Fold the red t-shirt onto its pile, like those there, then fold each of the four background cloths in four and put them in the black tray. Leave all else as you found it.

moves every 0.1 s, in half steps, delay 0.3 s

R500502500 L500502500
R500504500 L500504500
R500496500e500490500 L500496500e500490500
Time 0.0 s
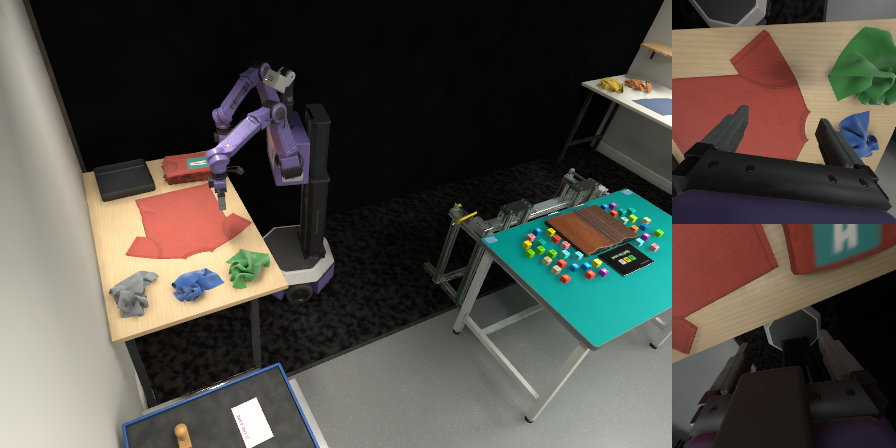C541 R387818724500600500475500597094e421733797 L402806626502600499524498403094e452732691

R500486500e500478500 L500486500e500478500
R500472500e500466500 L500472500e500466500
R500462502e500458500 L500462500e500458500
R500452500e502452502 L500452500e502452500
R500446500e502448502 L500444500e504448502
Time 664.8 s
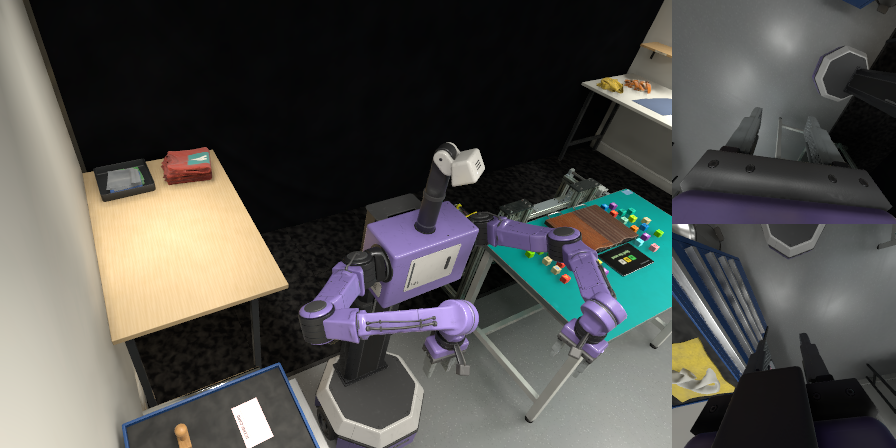C541 R592761400500600500594500535044e518733410 L683752408498600500442499582060e698719485

B552500500
B544500500
B534500500
B523500500
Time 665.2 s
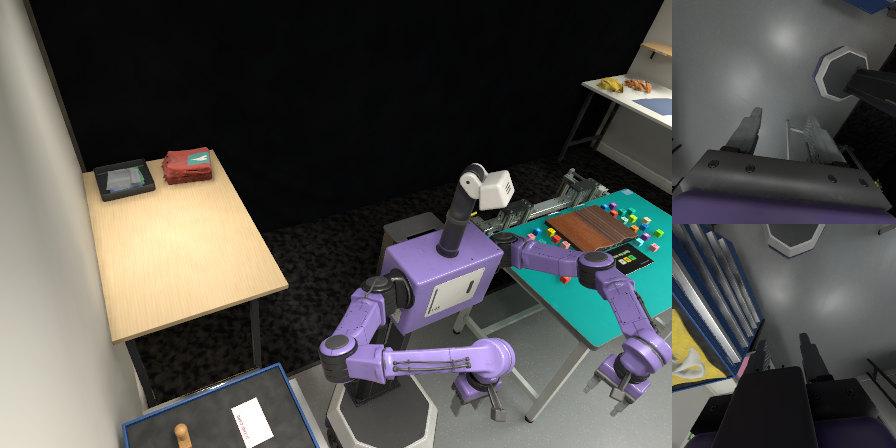C541 R605761375500600500594500535044e530733388 L696753384498600501442498582060e711719463

B511500500
B504500498
B502500492
B504500484
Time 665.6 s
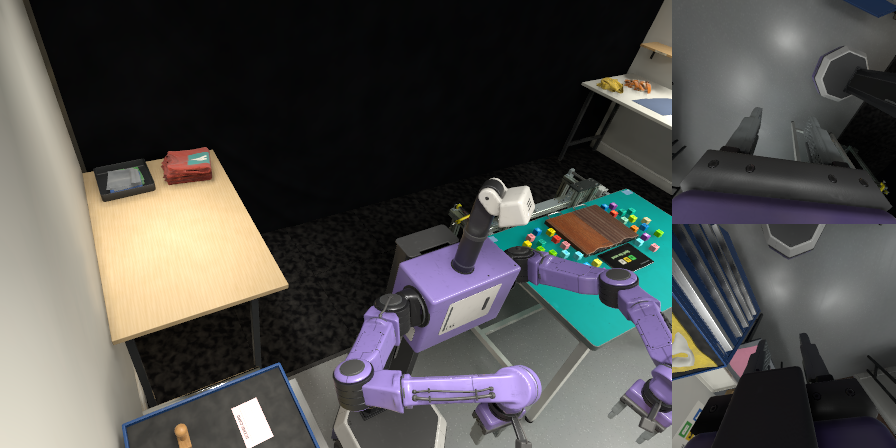C541 R612761364500600500594500535044e536733378 L702753373498600501442498582060e716719453

B507500475
B511500467
R498502494 L498502494 B513499459
B515499453
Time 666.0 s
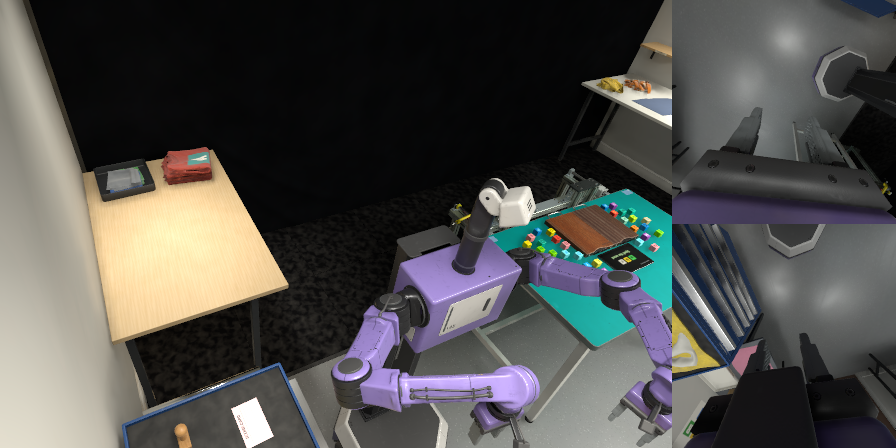C541 R608760364500600500595500532044e532732380 L699752370498600500445499584060e715719447

B517499447
L496498502 B518499441
R498500500 L498500498 B520499435
B522498431
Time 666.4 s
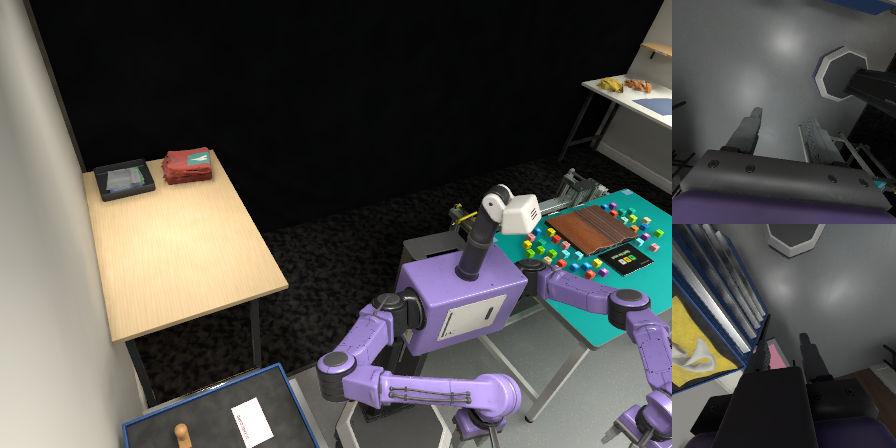C541 R595761359500600500598500520044e520733386 L686752353498600501456498590060e711719427

B524498426
B524498424
B525498422
B526498419
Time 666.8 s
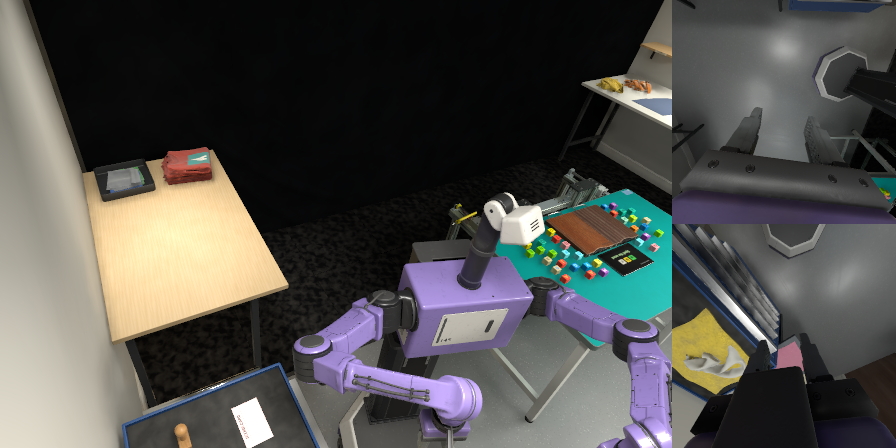C541 R572761357500600500600500500044e505733399 L660752332498600501475498597060e700719398

B526498417
L498500500 B526498417
B526498417
B526498418
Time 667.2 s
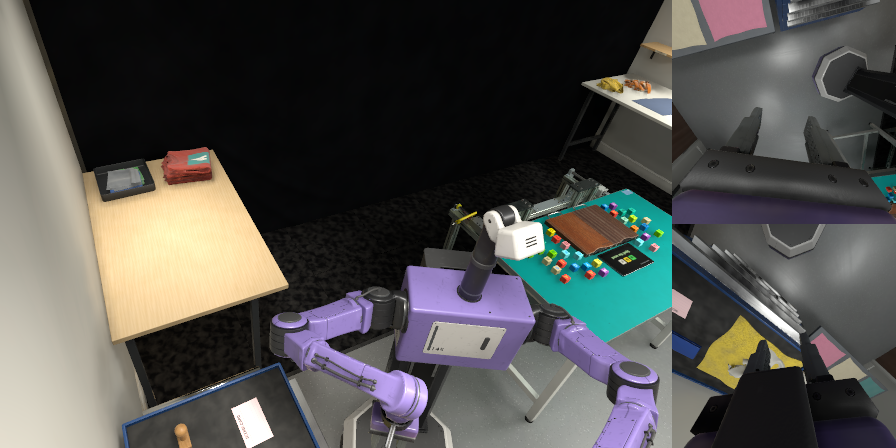C541 R546761359500600500597500476044e490733416 L626752315499600502499498600060e679719369

B526498420
B525498423
B523498426
B522498430
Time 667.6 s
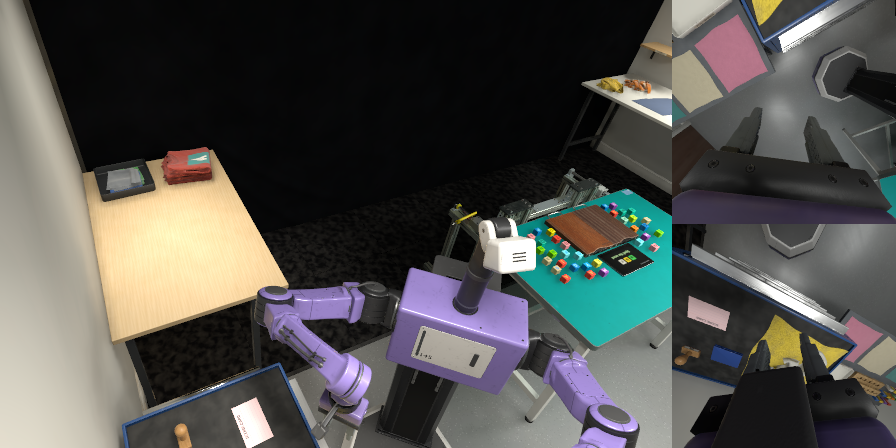C541 R520761368500600500588500452044e480733438 L586752305499600502524498597060e652719345

B520498436
B519498441
B517498447
L504500500 B515499454
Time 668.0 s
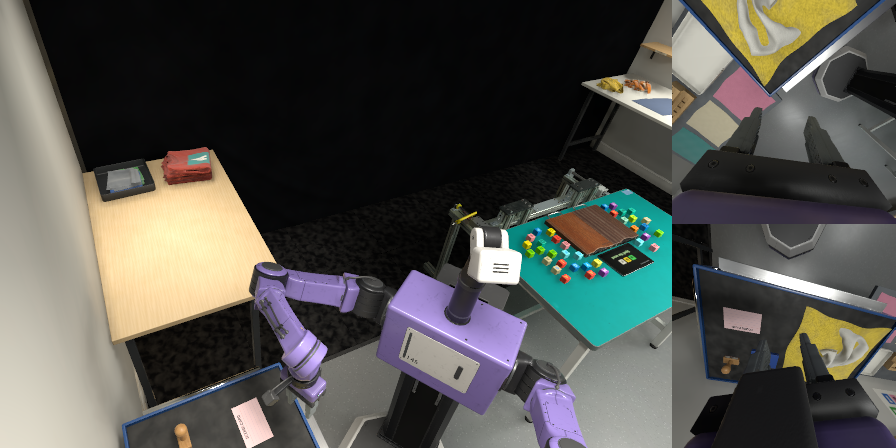C541 R500761382500600500575500434044e477733457 L550752306500600502545498589060e624719330

B512499461
B510499466
R504498500 L504498500 B508499473
B506499482
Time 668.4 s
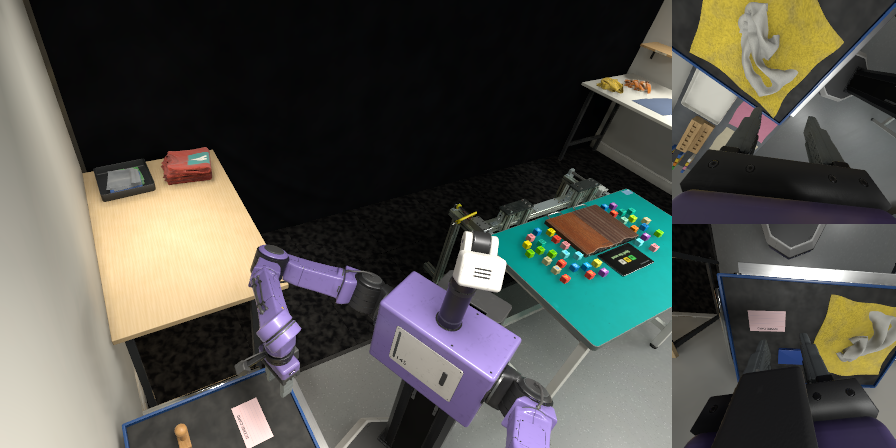C541 R488761393500600500564500423044e476733471 L526753311500600502558498581060e605719324

R502500496 L504498498 B503499490
L504500496
hold
hold
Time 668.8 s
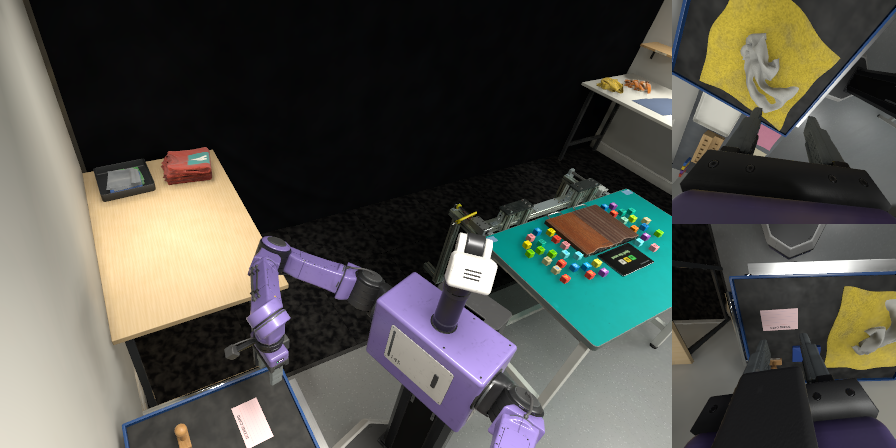C541 R483761399500600500559500419044e477733476 L515752314500600502564498577060e596719322

hold
L498500502
hold
hold
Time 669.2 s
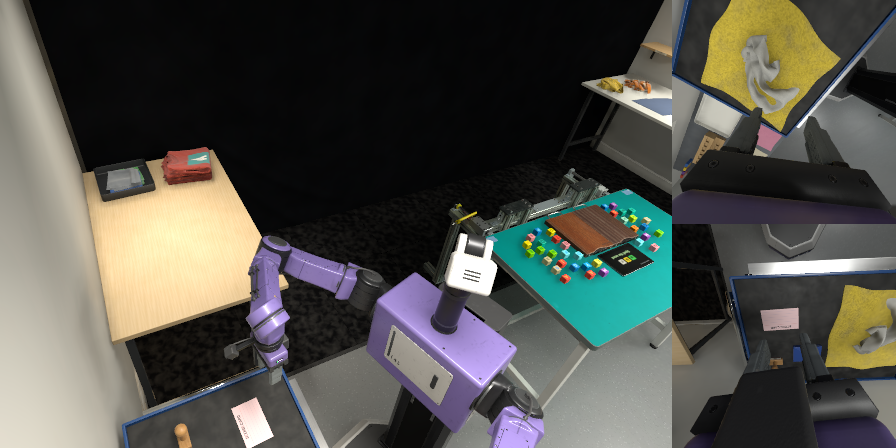C541 R483761399500600500558500419044e477733476 L516752314500600502564499577060e596719322

hold
L502506498500494500500 B500500500
L500514494500488500500
L499522488500480500500
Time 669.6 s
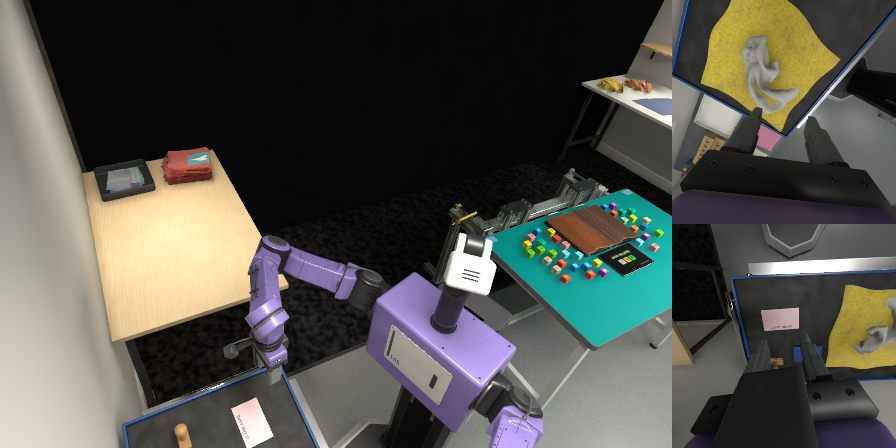C541 R483761399500600500558500419044e477733476 L515752314500600502564498577060e596719322

L499528484500474500500
L499534482500466500500
L499540482500462500500
L499544482500460500500
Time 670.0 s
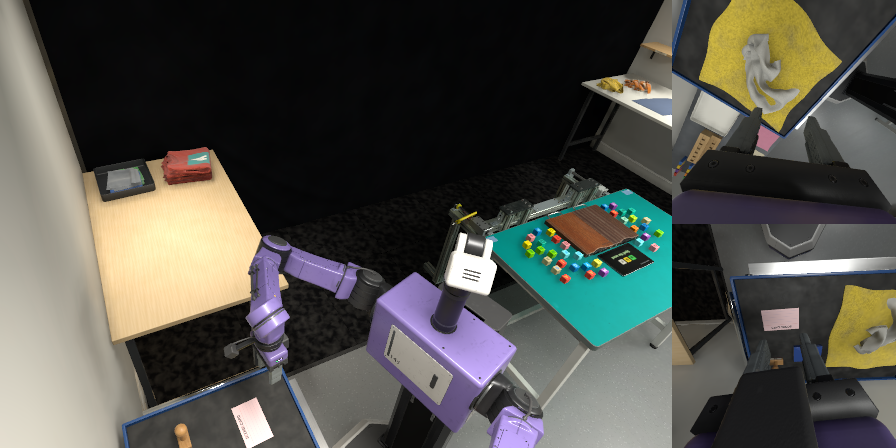C541 R483761399500600500558500419044e477733476 L515755313500600502557498582060e596721320

L499546480500458500500
L499548482500458500500
L499548482500458500500
L501548484500460500500
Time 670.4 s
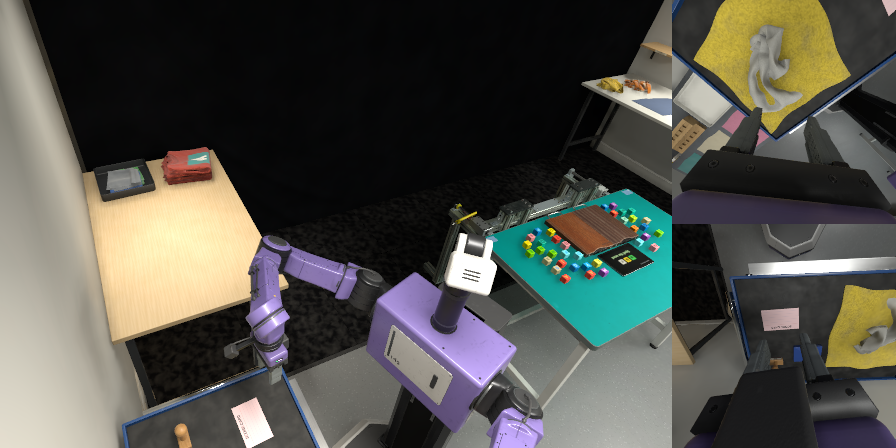C541 R483761399500600500558500419044e477733476 L515762310500600502537498593060e596726318

L501548484500460500500
L501548484500458500500
L501548484500458500500
L501548488500458500500
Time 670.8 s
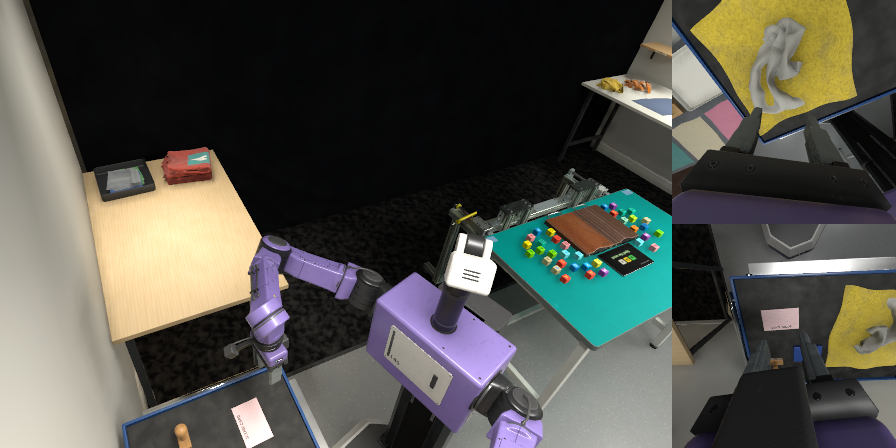C541 R483761399500600500558500419044e477733476 L516771307499600502512498599060e597731316

L500548490498460500500
L501550488498460500500
L501550486500460500500
L501548488500462500500
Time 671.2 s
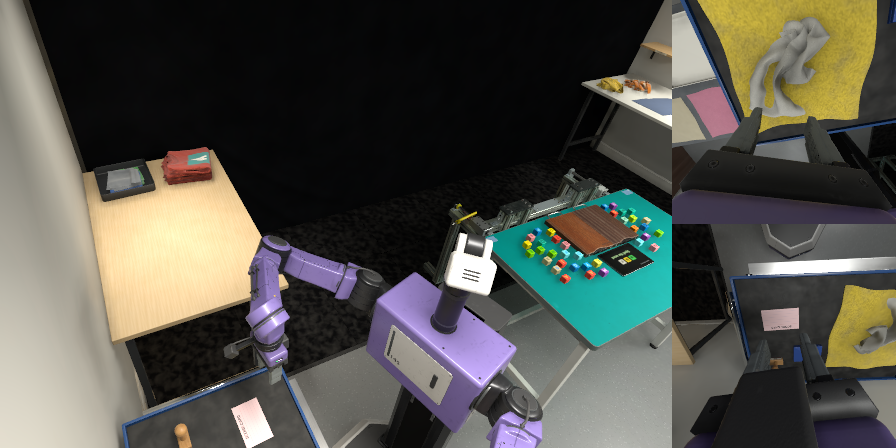C541 R483761399500600500558500419044e477733476 L516779305499600502486498599060e597736315

L500544490500466502500
L500534492500472502500
L500526494500480500500
L500514498500488500500
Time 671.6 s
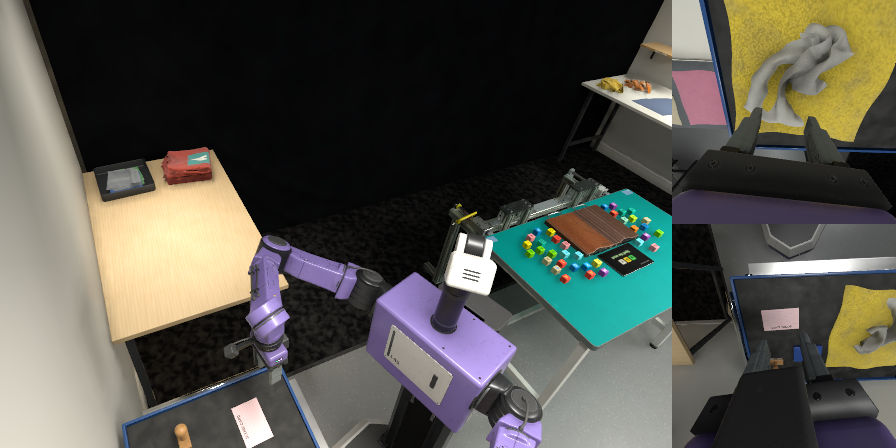C541 R483761399500600500558500419044e477733476 L516788303499600501463498593060e597741313

hold
hold
hold
hold
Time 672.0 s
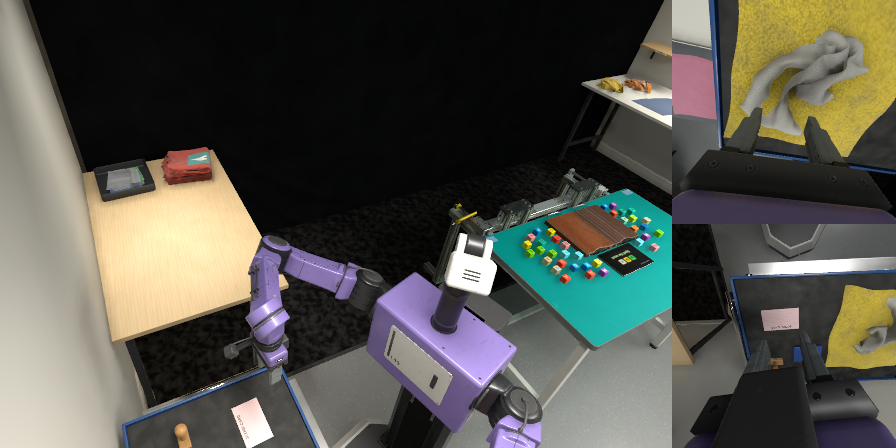C541 R483761399500600500558500419044e477733476 L516792302498600501453498588060e597743313

hold
L502498500
L500494500
hold
L500496500
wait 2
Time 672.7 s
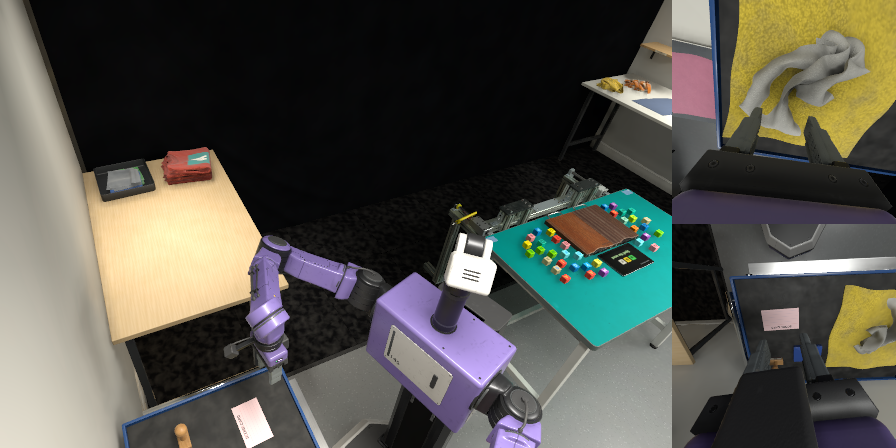C541 R483761399500600500558500419044e477732476 L516792302498600501452498588060e598743313

L500510500500500500496
L500522500
L500536500
L500544500
L500550500
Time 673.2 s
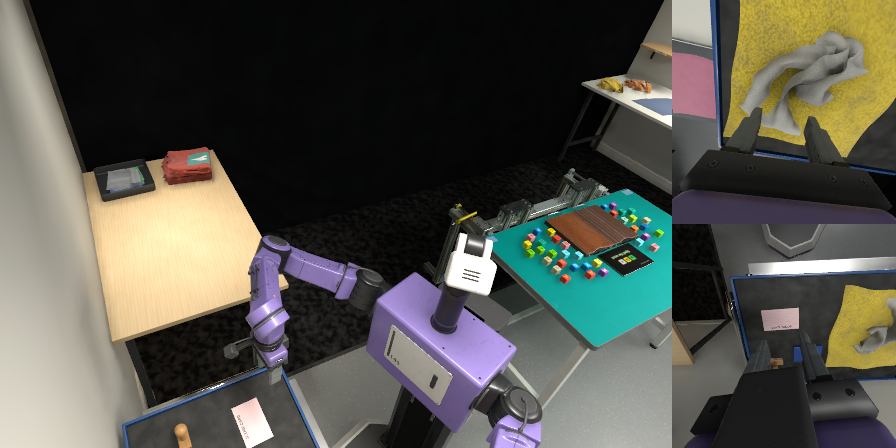C541 R483761399500600500558500419044e477733476 L516792302498600501452498588056e597743313

L500554500
L500552500
L500550500
L500542500
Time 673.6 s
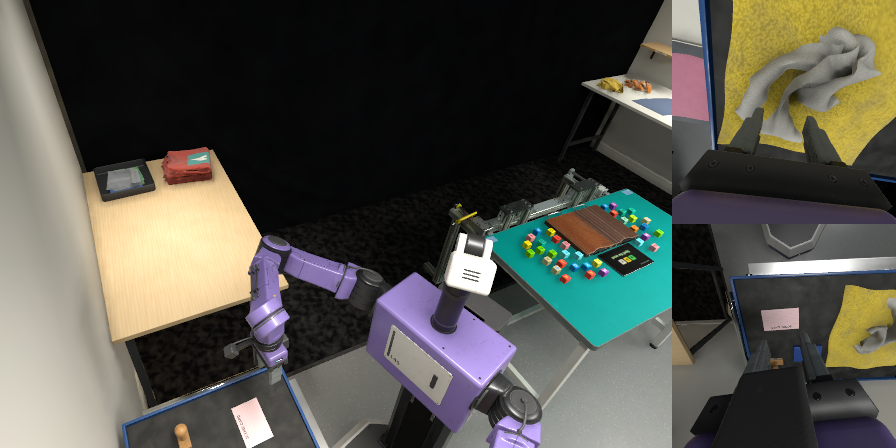C541 R483761399500600500558500419044e477733476 L516800302498600501452498588056e597748313

Re500500500 L500534500e500526500
L500520500
hold
L500502502
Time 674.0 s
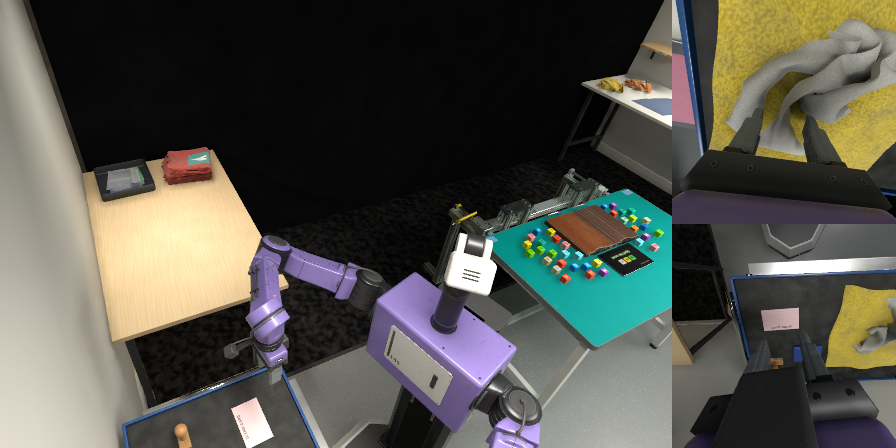C541 R483761399500600500558500419044e477733476 L516809302498600501452498588056e597752313

hold
hold
hold
hold
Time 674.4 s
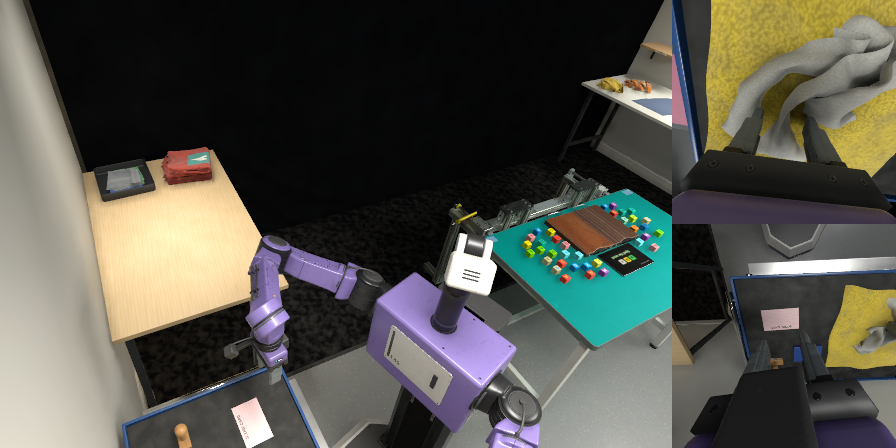C541 R483761399500600500558500419044e477733476 L516811302498600501452498588056e597753312

L500500498500500500497
hold
L500500500500500500497
hold
L500500502500500500497
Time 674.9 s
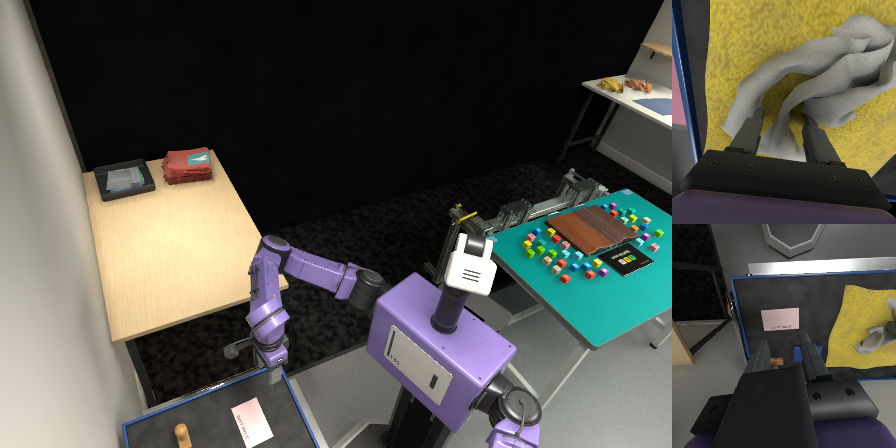C541 R483761399500600500558500419044e477732476 L516811302498600501452498588053e597753313

hold
L500500500500500500497
hold
L500500500500500500497
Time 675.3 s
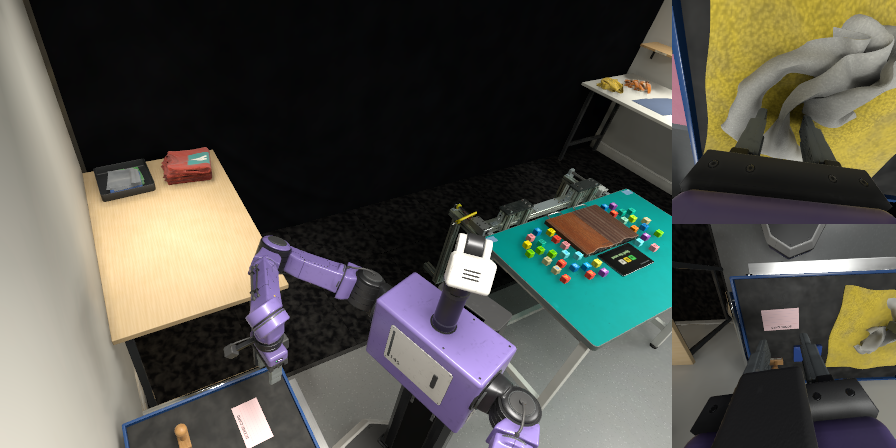C541 R483761399500600500558500419044e477732476 L516811302498600501452498588047e597753313

hold
L500498500500500500497
hold
L502498500500500500497
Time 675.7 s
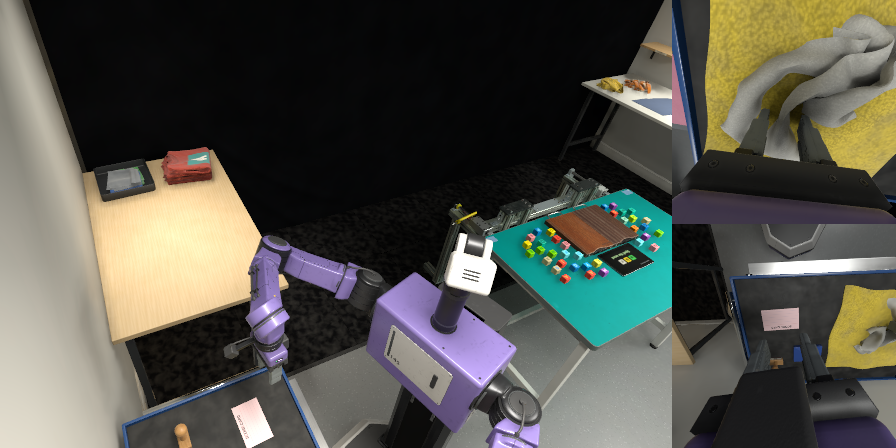C541 R483761399500600500558500419044e477733476 L516811302498600501452498588041e597753313

L502500500
L500500500500500500497
hold
L500500500500500500497
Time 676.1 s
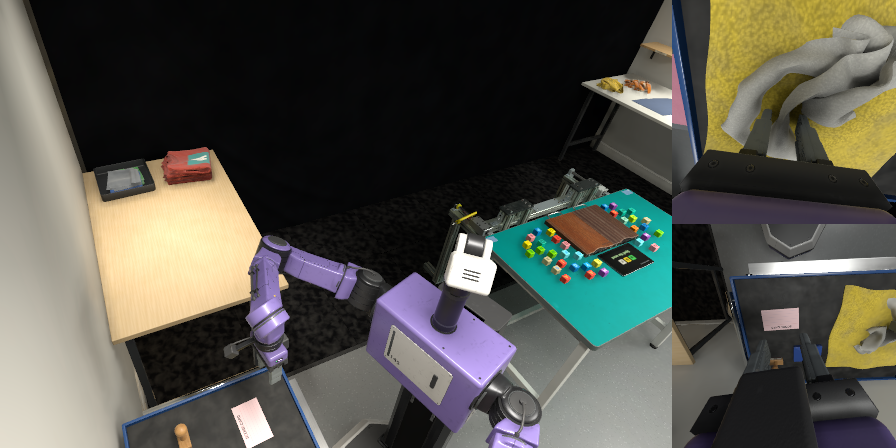C541 R483761399500600500558500419044e477733476 L516811302498600501452498588035e597753312

hold
L502500500500500500497
hold
L500500500500500500497
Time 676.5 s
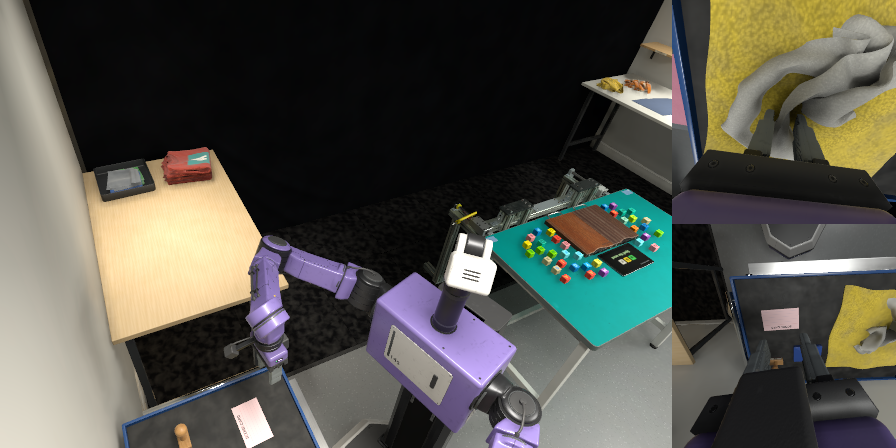C541 R483761399500600500558500419044e477733476 L516811302498600501452498588029e597753313

hold
L500500500500500500497
hold
L500500500500500500497
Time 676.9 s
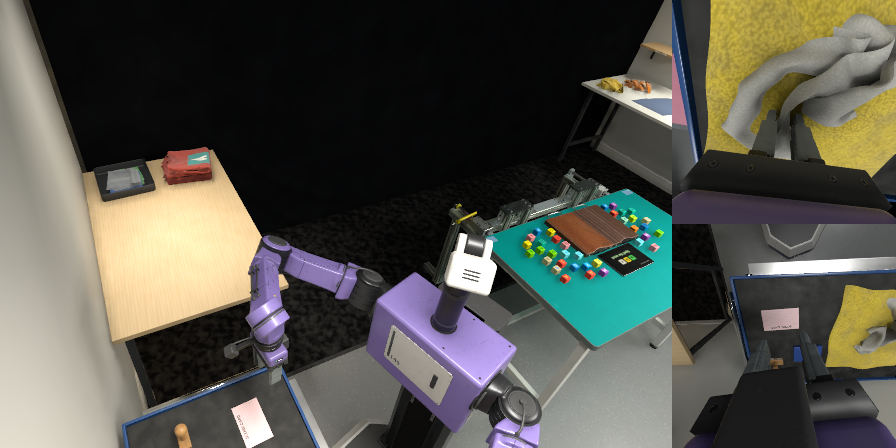C541 R483761399500600500558500419044e477733476 L516811302498600501452498588023e597753313

hold
L500500500500500500497
hold
L500500500500500500497
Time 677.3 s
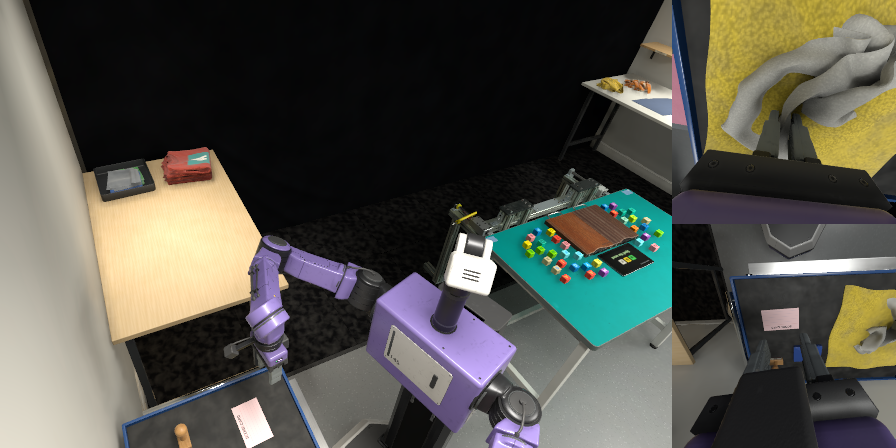C541 R483761399500600500558500419044e477732476 L516811302498600501452498588017e597753313

hold
L500500500500500500497
hold
L500498500500500500497
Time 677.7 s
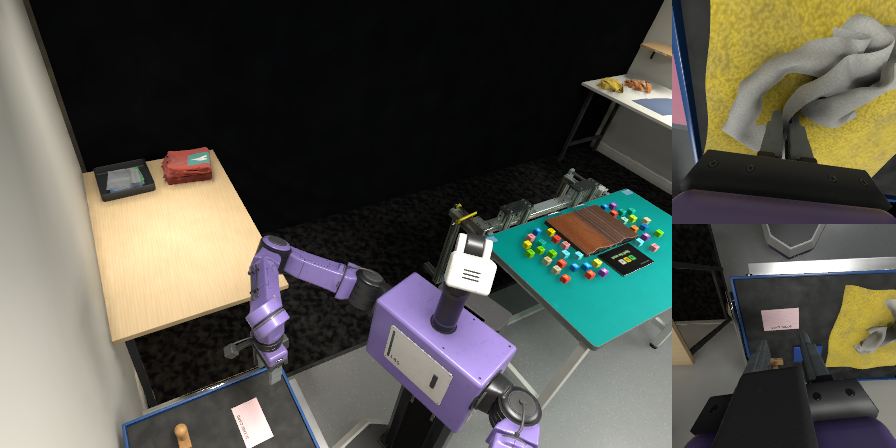C541 R483761399500600500558500419044e477733476 L516811302498600501452498588011e597753313

hold
hold
L500500500500500500508
hold
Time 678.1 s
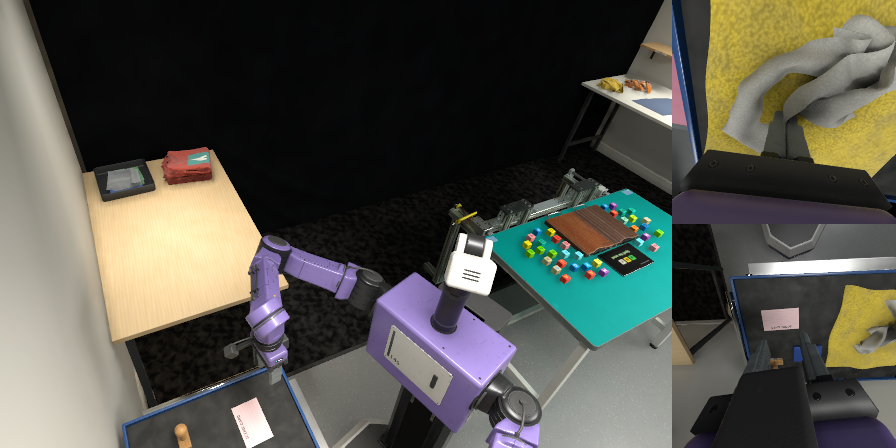C541 R483761399500600500558500419044e477732476 L516811302498600501452498588006e597753313

hold
hold
hold
hold
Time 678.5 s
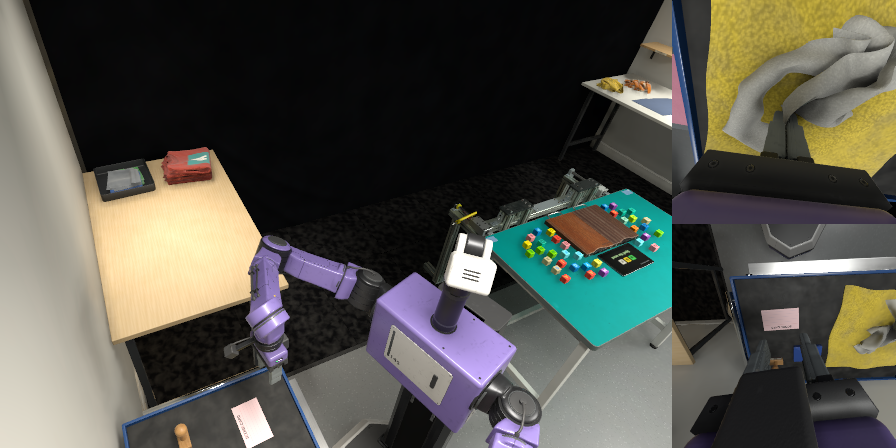C541 R483761399500600500558500419044e477733476 L516811302498600501452498588006e597753313

L502500502500500500490
hold
hold
hold
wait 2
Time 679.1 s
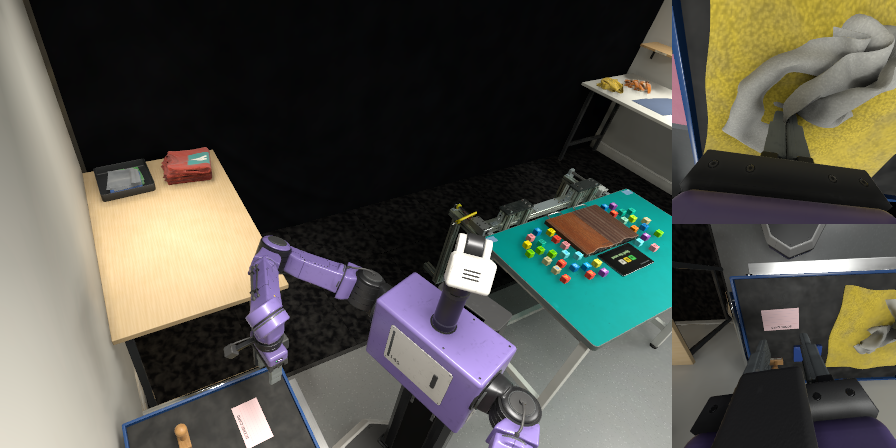C541 R483761399500600500558500419044e477733476 L516811302498600501452498588006e597753312

L500484498
L500468498
L500444498
L500430500
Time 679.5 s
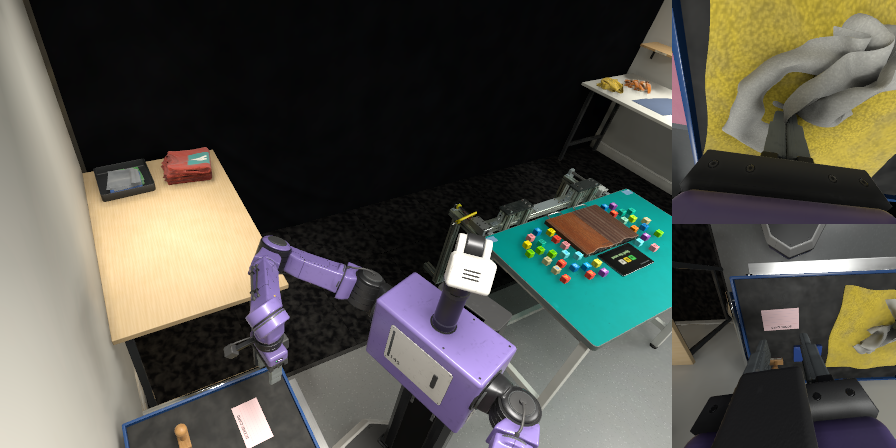C541 R483761399500600500558500419044e477733476 L516811302498600501452498588006e597753312

L502420502
L504420504
L503420510
L505422512
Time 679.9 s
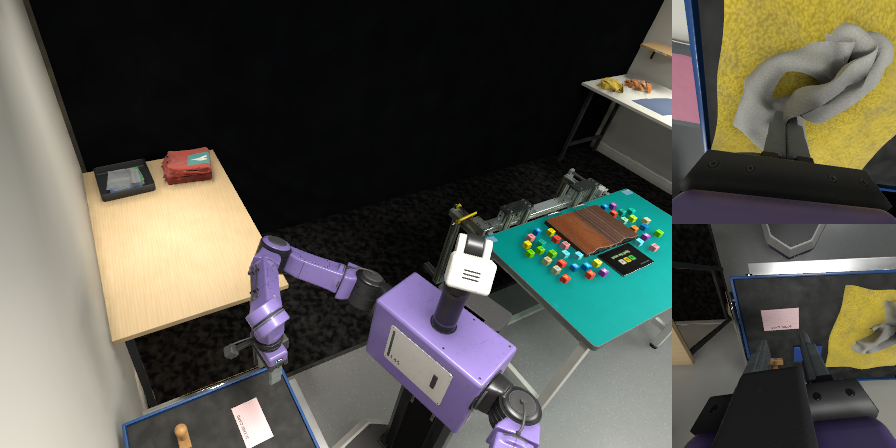C541 R483761399500600500558500419044e477732476 L516801302498600501452498588006e598747312

L505432514
L505446512
L504468508
hold
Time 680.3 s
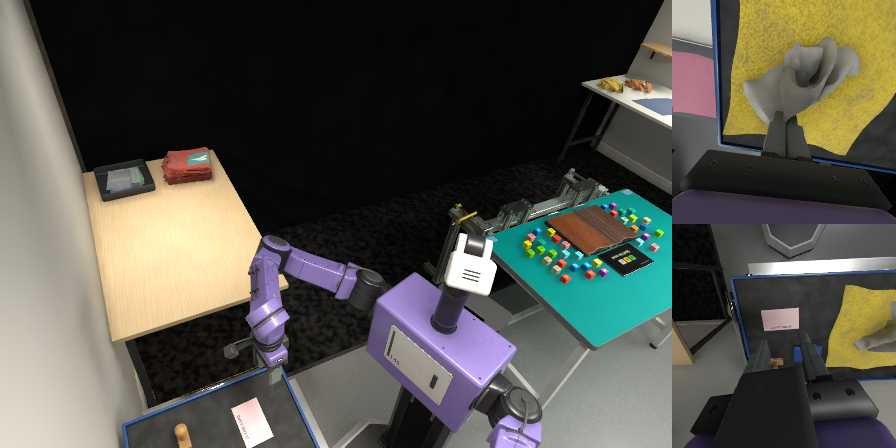C541 R483761399500600500558500419044e477732476 L517787304498600501452498588006e598740313

hold
hold
hold
hold
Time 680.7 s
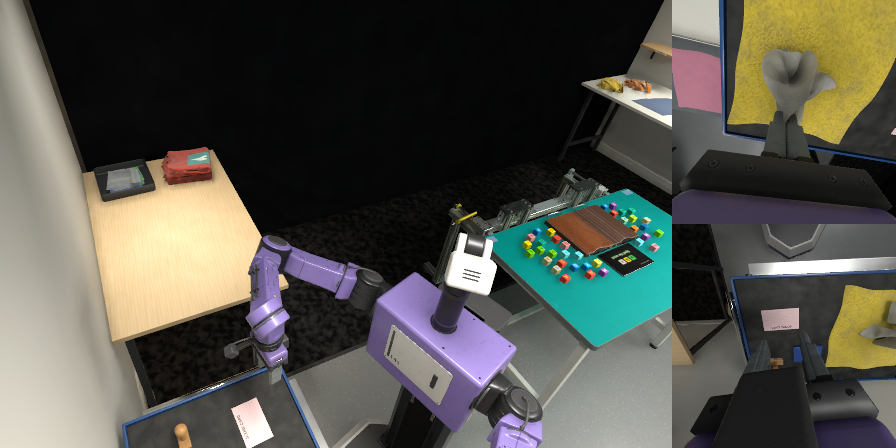C541 R483761399500600500558500419044e477733476 L517782305498600501452498588006e598738313

hold
hold
hold
hold
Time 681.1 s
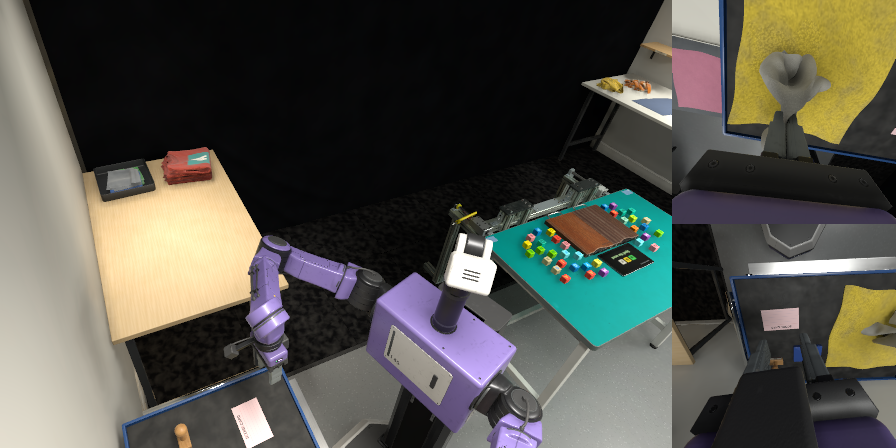C541 R483761399500600500558500419044e477732476 L517782305498600501452498588006e598738313

hold
hold
hold
hold
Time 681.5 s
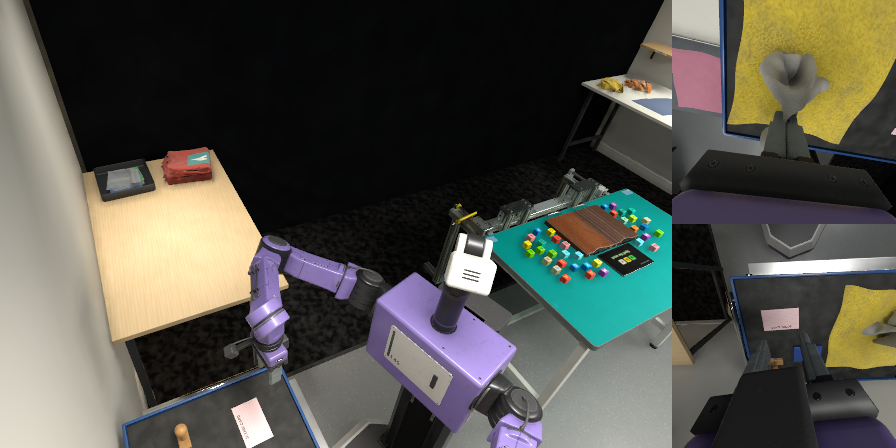C541 R483761399500600500558500419044e477733476 L517782305498600501452498588005e598738313

hold
hold
hold
hold
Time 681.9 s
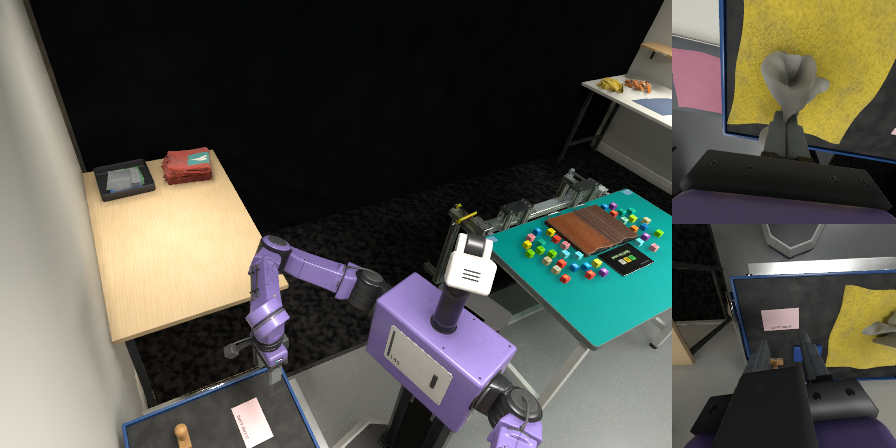C541 R483761399500600500558500419044e477733476 L517782305498600501452498588006e598738313

hold
hold
hold
hold
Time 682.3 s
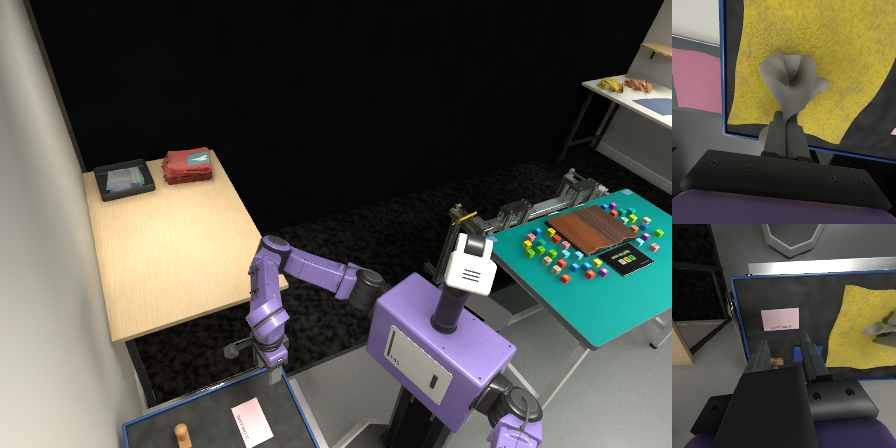C541 R483761399500600500558500419044e477733476 L517782305498600501452498588006e598738313

hold
hold
hold
hold
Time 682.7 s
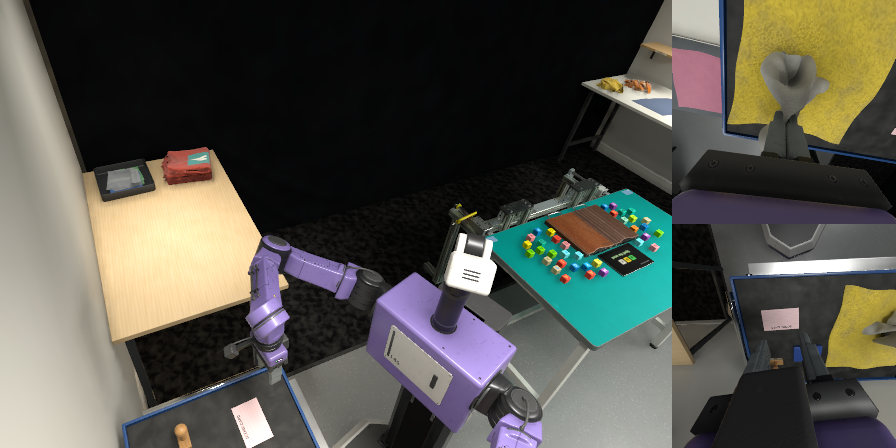C541 R483761399500600500558500419044e477733476 L517782305498600501452498588006e598738313

hold
hold
hold
hold
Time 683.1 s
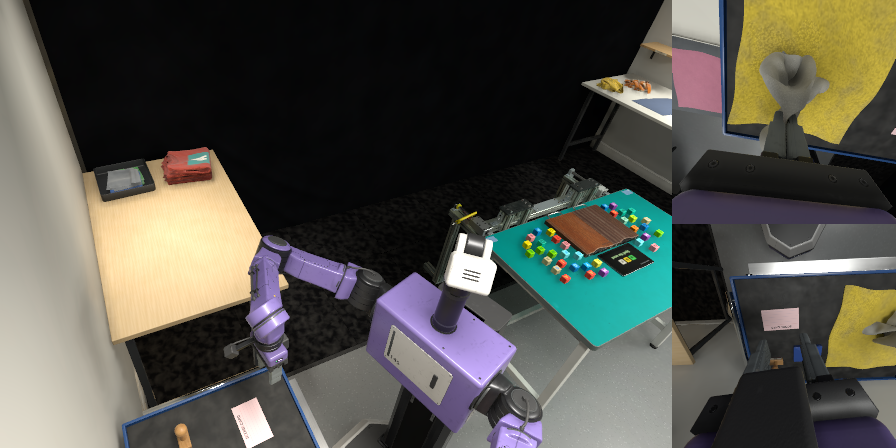C541 R483761399500600500558500419044e477733476 L517782305498600501452498588006e598738313

hold
hold
hold
hold
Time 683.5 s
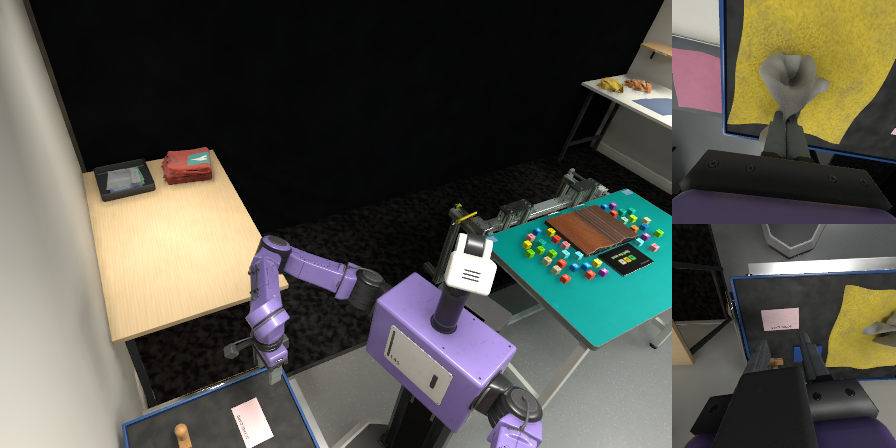C541 R483761399500600500558500419044e477733476 L517782305498600501452498588006e598738313

hold
hold
hold
L502486502500504500500
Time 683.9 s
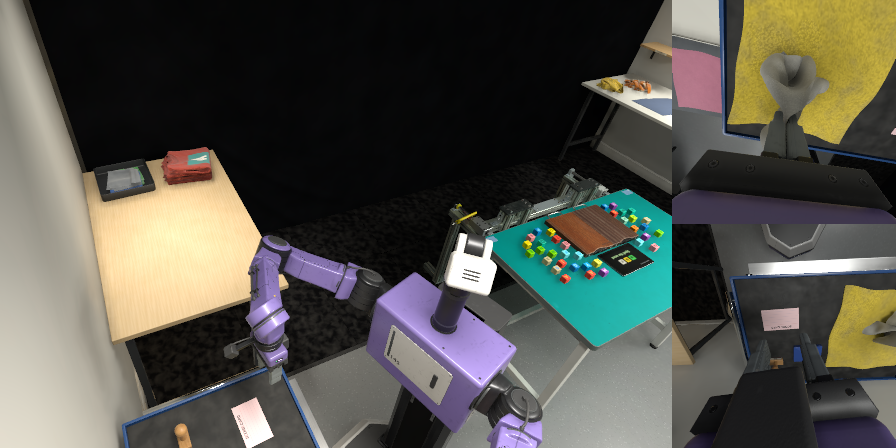C541 R483761399500600500558500419044e477733476 L517782305498600501452498588006e598738313

L502470502500508500500
L502448502500514500500
L502432504500520500500
L504416504500526500500
L506408506500528500500
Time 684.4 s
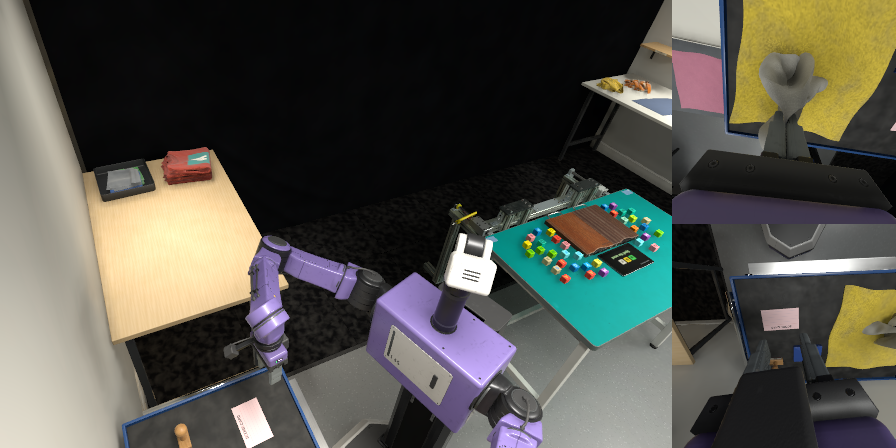C541 R483761399500600500558500419044e477732476 L517777305498600501456498590006e598735314

L510404506500530500500
L510408508500532500500
L512412509500534500500
L511416511500536500500
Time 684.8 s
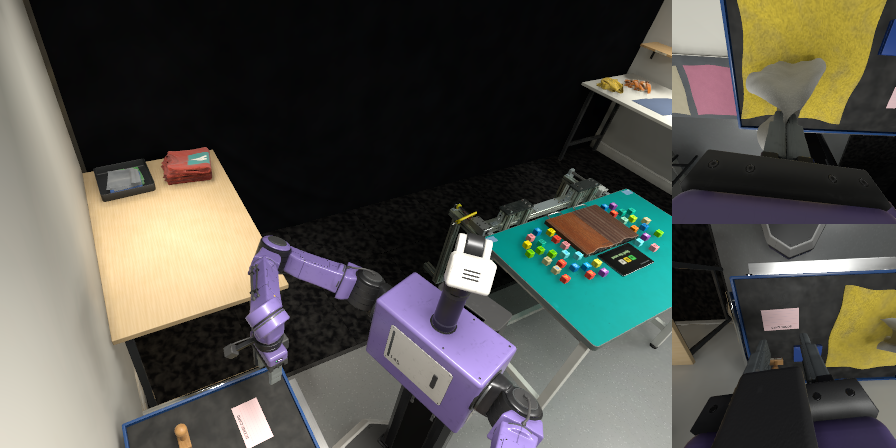C541 R483761399500600500558500419044e477732476 L518762306499600501471498596006e598727317

L513418511498538500500
L515420513500538500500
L521420515500538500500
L527422517500540500500
